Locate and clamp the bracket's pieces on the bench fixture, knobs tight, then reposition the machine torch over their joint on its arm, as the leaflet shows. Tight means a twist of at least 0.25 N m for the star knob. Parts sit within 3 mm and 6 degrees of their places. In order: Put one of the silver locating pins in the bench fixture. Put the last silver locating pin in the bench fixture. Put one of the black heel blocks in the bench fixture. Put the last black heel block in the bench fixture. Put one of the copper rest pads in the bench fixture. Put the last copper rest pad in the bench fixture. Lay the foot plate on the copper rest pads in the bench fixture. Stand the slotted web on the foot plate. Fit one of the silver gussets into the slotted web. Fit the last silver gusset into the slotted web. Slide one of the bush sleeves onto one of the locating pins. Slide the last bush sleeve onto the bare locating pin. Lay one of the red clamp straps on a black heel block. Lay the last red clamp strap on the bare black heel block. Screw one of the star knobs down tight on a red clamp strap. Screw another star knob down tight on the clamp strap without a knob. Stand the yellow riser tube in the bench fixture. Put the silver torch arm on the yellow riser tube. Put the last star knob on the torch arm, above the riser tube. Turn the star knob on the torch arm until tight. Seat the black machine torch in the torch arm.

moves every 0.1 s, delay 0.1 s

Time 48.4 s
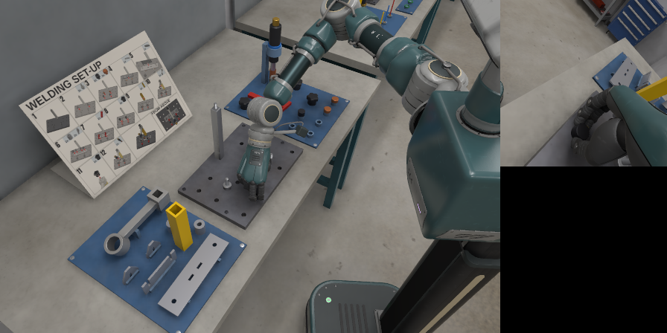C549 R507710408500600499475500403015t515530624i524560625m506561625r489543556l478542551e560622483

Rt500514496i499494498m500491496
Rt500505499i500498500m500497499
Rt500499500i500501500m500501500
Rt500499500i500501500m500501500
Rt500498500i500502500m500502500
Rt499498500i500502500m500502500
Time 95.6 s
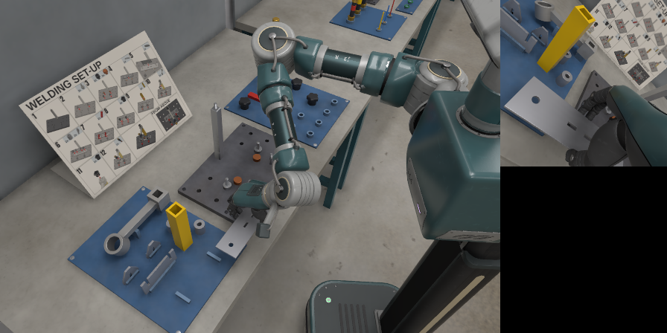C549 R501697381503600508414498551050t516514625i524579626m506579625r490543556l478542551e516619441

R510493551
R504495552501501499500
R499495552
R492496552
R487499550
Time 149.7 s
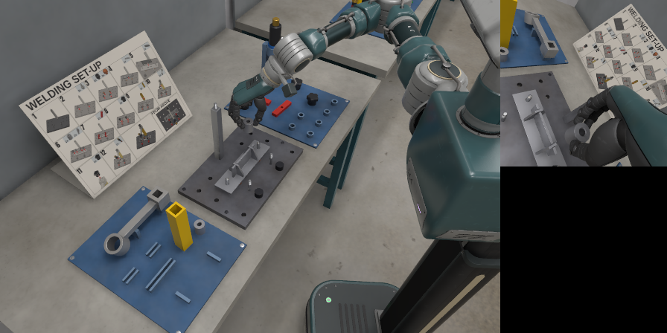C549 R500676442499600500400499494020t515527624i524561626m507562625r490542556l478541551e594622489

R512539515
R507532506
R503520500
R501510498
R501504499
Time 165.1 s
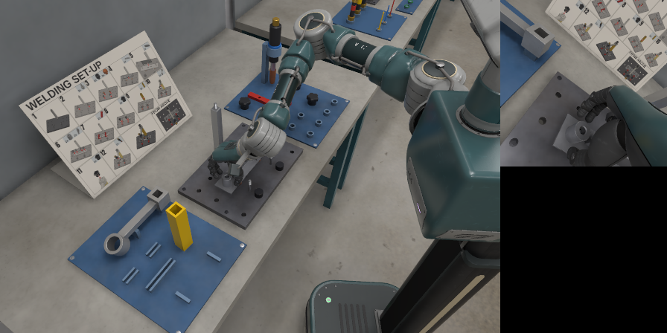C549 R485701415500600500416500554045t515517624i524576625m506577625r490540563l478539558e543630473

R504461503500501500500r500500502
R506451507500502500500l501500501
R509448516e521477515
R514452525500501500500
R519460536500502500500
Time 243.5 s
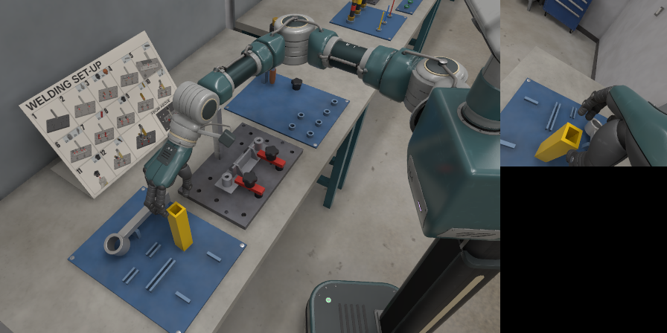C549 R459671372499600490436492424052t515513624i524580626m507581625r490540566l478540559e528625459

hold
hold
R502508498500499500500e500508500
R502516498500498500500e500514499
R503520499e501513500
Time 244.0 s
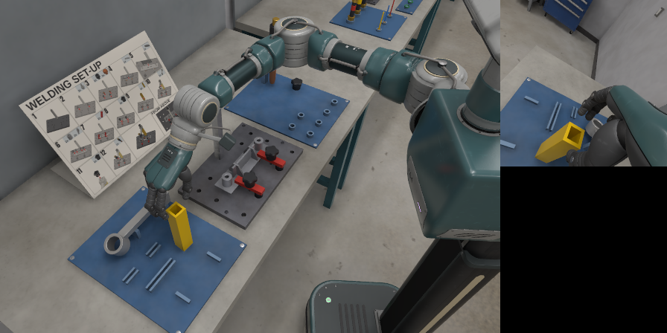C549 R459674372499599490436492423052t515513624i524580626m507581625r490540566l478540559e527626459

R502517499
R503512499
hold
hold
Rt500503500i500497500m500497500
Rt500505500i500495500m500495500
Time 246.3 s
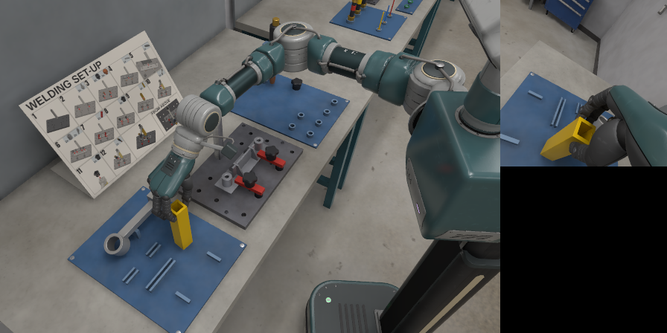C549 R460678373498600491436492424026t515524624i523566625m506566625r490540561l479540555e528630459

R507468520500516499500
R508466527501518499500r500501498l500501498
R509466530502519500500
R509467530501520500500
R509467531501520500500t502528491r499501499l500501499e519481516
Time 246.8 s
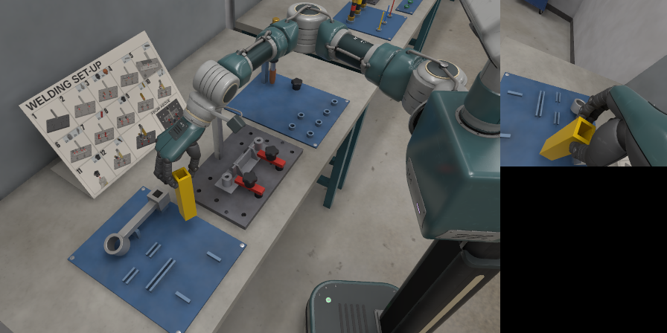C549 R463662385496600492416493446026t515525624i523566625m506566625r490541558l478541552e535621467

R509468532501519499500
R510468533501519499500
R510470533501519500500r500501499
R510471532501520500500
R509471532501520500500
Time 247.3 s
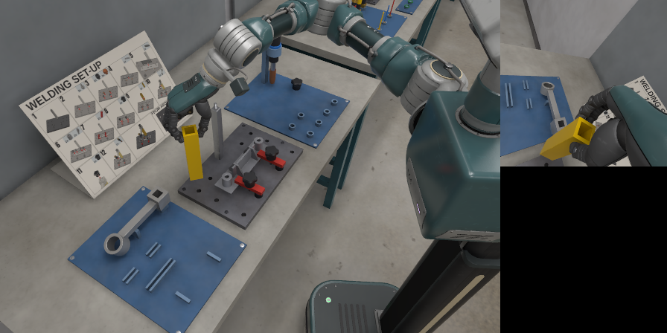C549 R467646403494600495403493479026t514524624i523565625m506566625r490542556l478542551e545614474

R509471532501519500500
R509472533501519500500
R510473533500520500500
R510474533500520500500e514490506
R510475534501519500500e513490505
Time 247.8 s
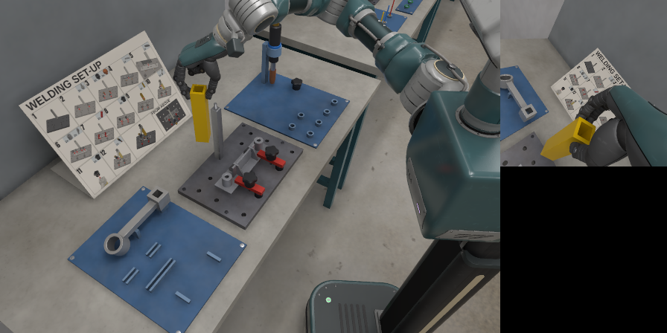C549 R472632421492600497401493515026t514524624i523565625m506566625r490542556l478542551e552609478

R510476535501519501500e513493505
R511477535500519501500e513495505
R511481533500518501500
R511487530500516501500
R508498519500511500500
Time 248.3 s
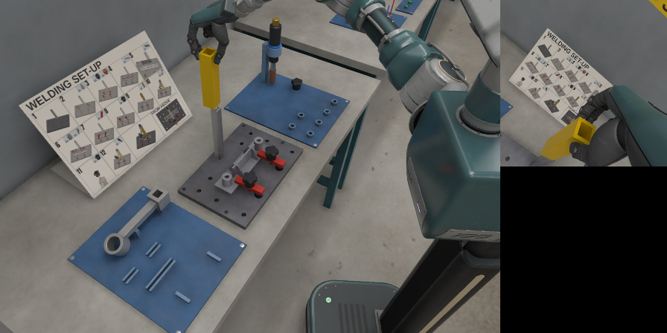C549 R477621439490600499412492546026t514524624i523565625m506566625r490542556l478542551e559606481

R505506509501507500500
R502508502501503500500
R501505499
R501502498
R501501499
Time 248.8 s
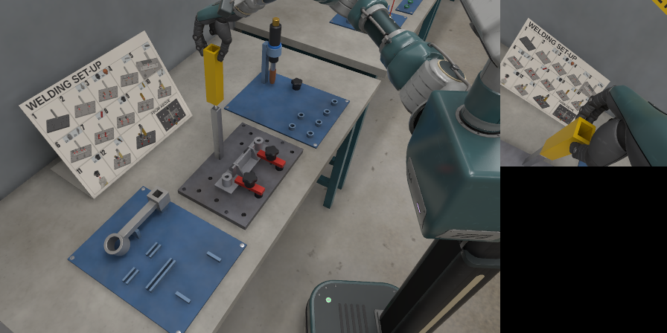C549 R478624444490599500416491554026t514524624i523565625m506566625r490542556l478542551e562607482

hold
hold
hold
R500499498500500499500
R499500498499501498500
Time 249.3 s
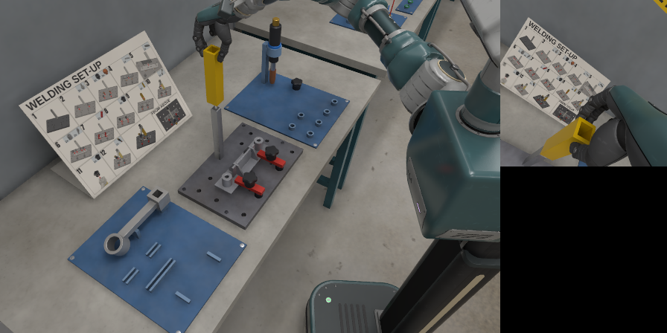C549 R478624444490600500416492554026t514524624i523565625m506566625r490542556l478542551e562607483

R499502499499501498500
R500503499
R501504499
R501504499
R501504499
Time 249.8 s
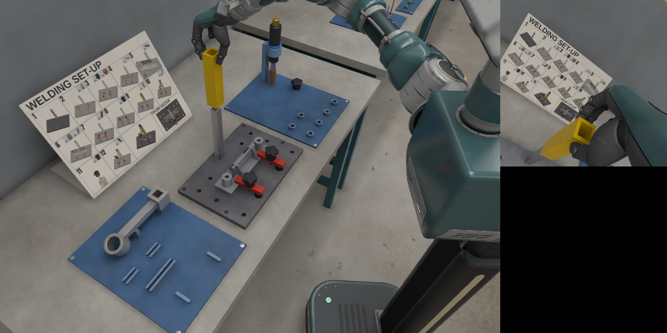C549 R478626444492600499416494555026t514524624i523565625m506566625r490542556l478542551e561607482

R501504498
R501504498
R501505499
R501505499
R501505498
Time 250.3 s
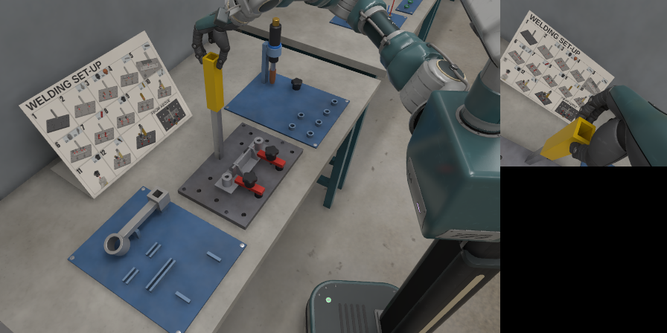C549 R477630444492600499416494555026t514524624i523565625m506566625r490542556l478542551e562609483

R501505498
R501504499
R501504499
R501503499
R501502499
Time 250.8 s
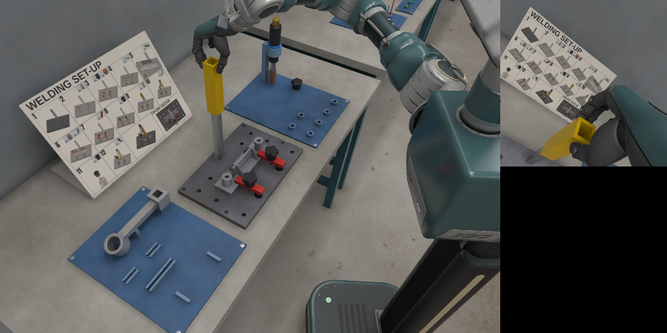C549 R477633444492600499416494555026t514524624i523565625m506566625r490542556l478542551e562610483

hold
hold
hold
R502507499
R502516499
R502525499
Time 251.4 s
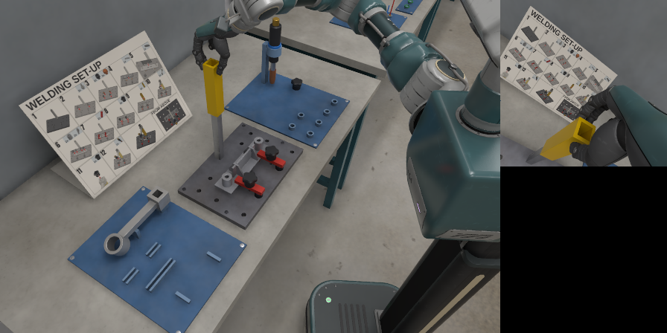C549 R477634444492600499416494555026t514524624i523565625m506566625r490542556l478542551e562610483

R501530498e506508503
R501534499e508508504
R501534499
R501534499
R501533498
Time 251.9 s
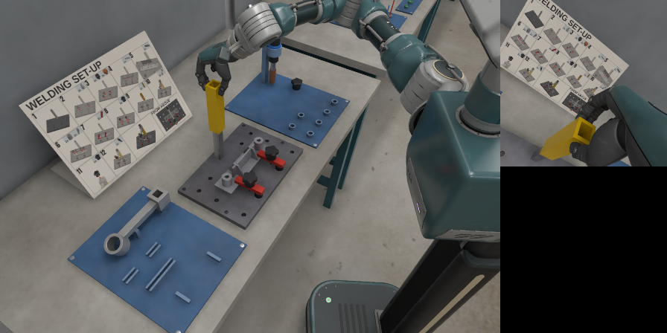C549 R477651444492600499416494555026t514524624i523565625m506566625r490542556l478542551e565615485

R502533498
R502532498
R502532499499499500500
R503532498
R503526499
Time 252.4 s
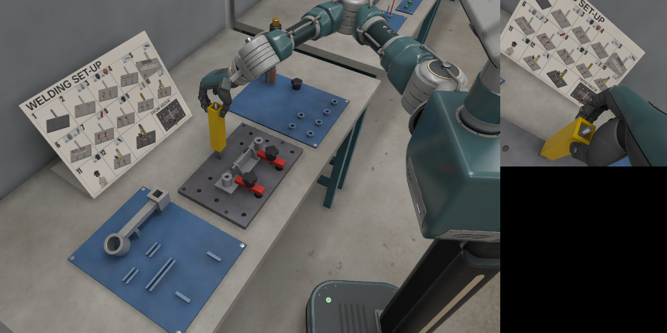C549 R477668444492600499416494554026t514525624i523566626m506566625r490542556l478542551e566620485

R502519498e499502500
R501510498
hold
hold
R502499499
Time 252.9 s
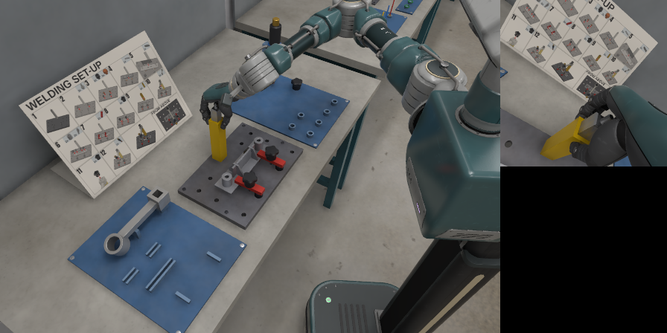C549 R478677444492600498416494554026t515525624i523566626m506566625r490542556l478542551e566622485

Rt502522494i499488497m499489496r500501500
Rt501507499i500496499m500496499
Rt500499500i500501500m500501500r500499500
Rt500499500m500501500r500499500
Rt500498500i499501500m500502500
Rt500498500i500502500m500502500
Rt500495499i500506499m500505499r500500501l500499501
Rt500491500i500512499m500510499r500498503l500500503
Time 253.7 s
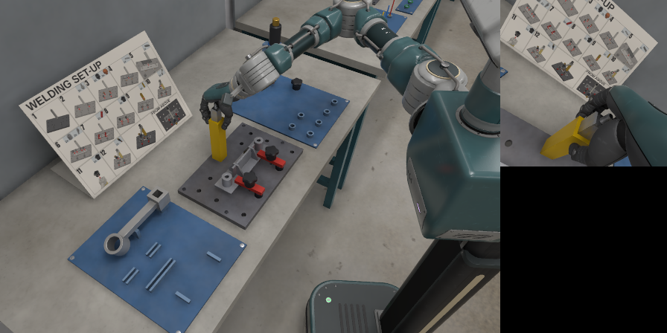C549 R478677444493600498416495554033t515522624i523569626m506570626r490542556l478542551e566622485

Rt500487500i500515500m500514500r500499506l501498505
Rt500487500i500514500m500514500l500499503
Ri500508500r500500503l501498504
Rt500496500r500500502l500499504
Rr500500502l501499503
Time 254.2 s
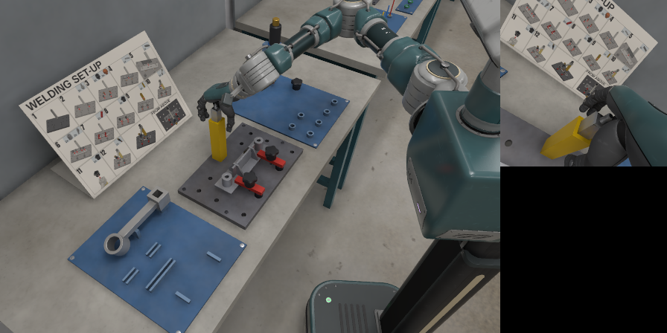C549 R478677444493600498416495554066t515506624i523587625m506587625r490540562l478539557e566622485

Rr500500502
R501498499r500500502l500500501
R501491499r500500502l500500501
R501482498
R501476498
R501473499
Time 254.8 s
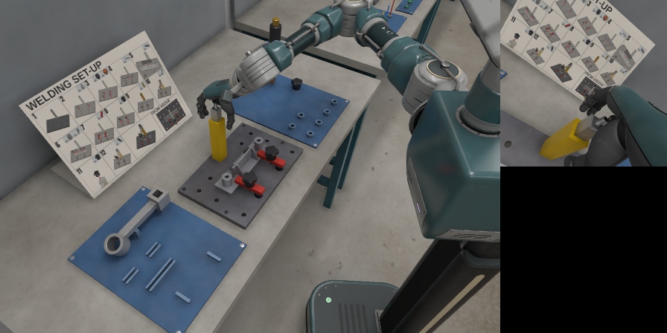C549 R478674444492600498416495554067t514506624i523588625m506588625r490540566l478539560e566621485

R500472499
R500471498
R500471498
R500472498500501500500
R497480496500503500500
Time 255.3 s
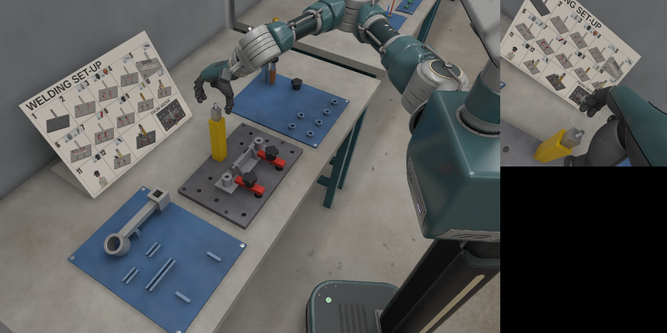C549 R478660443492600498416494554067t515506624i523588625m506588625r490540566l479539560e566618485

R492489490500505500500
R484502479500509499500e468493486
R477512470500514498500
R472520465500517498500
R472526464500519498500
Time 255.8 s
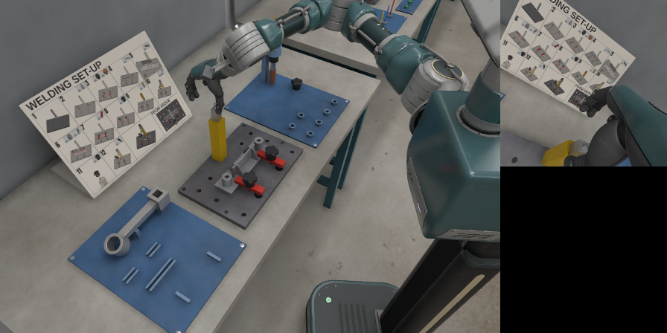C549 R471657436494600499424496565067t515506624i523588625m506588625r490540566l479539560e552614479

R473529465500519499500
R473529466500519499500
R473529465500519499500
R474529463500519499500e460513449
R474531463500519499500e464515445
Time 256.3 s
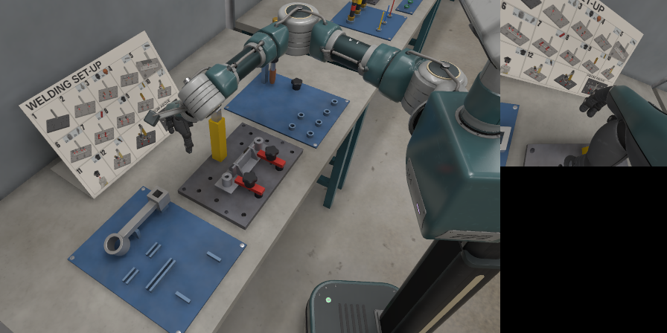C549 R456671419497600500450499587067t515506624i523588625m506588625r490540566l479539560e527620458

R473531465500518499500e470518444
R474532467500518499500e476520442
R477530471500517499500
R485525479500514499500
R493520488500510500500
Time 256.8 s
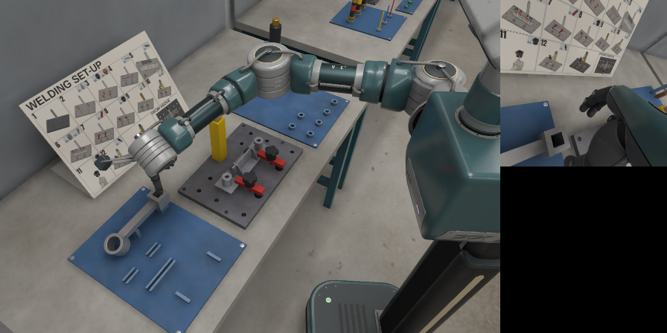C549 R442688401500600500481500598067t515506624i523588625m506588625r490540566l479539560e511629428

R498511496
hold
hold
hold
R501509499
